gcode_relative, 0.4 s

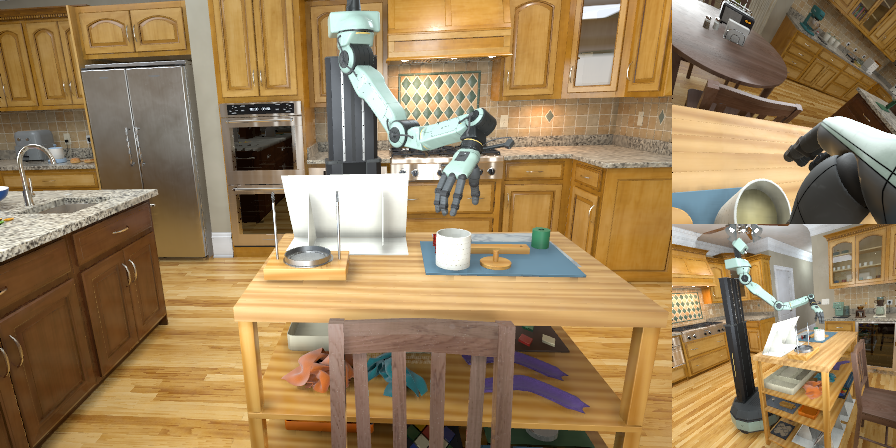R 732 219 191, 0 0 -100, 65 -76 0, 115, tips 20 -20 144, 27 123 150, 5 129 148, -16 129 144. Base. Camera 1943 -247 496, -96 7 -27, 9 100 -3

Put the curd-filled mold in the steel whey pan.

G91 G1 X-3.1 Y-17.1 Z-38.2
M100 (thumb) 0.0 1.8 2.7
M100 (index) -0.3 2.8 -1.4
M100 (middle) 0.0 2.9 -0.4
